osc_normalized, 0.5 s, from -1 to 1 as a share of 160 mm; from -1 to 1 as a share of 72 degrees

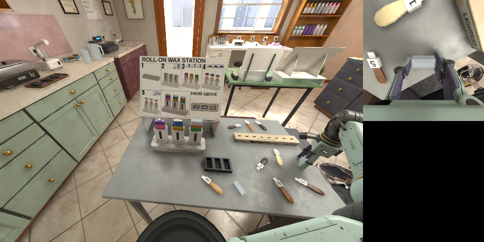R 553 -585 21, 0 0 -100, 76 -65 0, 51. Base. Camera 241 0 537, 76 0 -65, 0 -100 0

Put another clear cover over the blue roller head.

[0.005, 0.003, 0.122, 0.000, 0.000, 0.000, 0.30, 0.000, 0.000, 0.000]
